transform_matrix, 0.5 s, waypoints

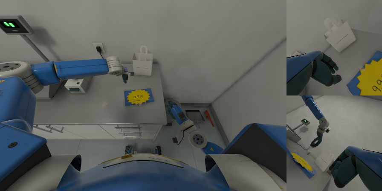R 402 -143 1016, 72 33 -61, 56 26 79, 0, tips 21 44 81, 18 47 124, 6 43 75. L 604 124 1033, -4 -1 -100, -100 -1 4, 16, tips 15 -31 124, 21 -62 125, 4 -62 125. Base. Head 0 55. Camera 126 -2 1529, 57 0 -82, 0 -100 0
right matrix: -0.418 0.557 0.718 0.402 0.909 0.255 0.330 -0.143 0.001 0.790 -0.613 1.016; gripper: 0.000; thumb: 0.021 0.044 0.081; index: 0.018 0.047 0.124; middle: 0.006 0.043 0.075
left matrix: 0.007 -0.999 -0.035 0.604 -1.000 -0.006 -0.011 0.124 0.011 0.035 -0.999 1.033; gripper: 0.016; thumb: 0.015 -0.031 0.124; index: 0.021 -0.062 0.125; middle: 0.004 -0.062 0.125
base: 0.000 0.000 0.000
head: 0.001 0.962

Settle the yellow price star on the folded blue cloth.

right matrix: -0.417 0.557 0.718 0.401 0.909 0.255 0.330 -0.142 0.000 0.790 -0.613 1.017; index: 0.017 0.047 0.125; middle: 0.006 0.043 0.076
left matrix: -0.145 -0.958 0.248 0.535 -0.989 0.140 -0.038 0.200 0.002 -0.251 -0.968 1.079
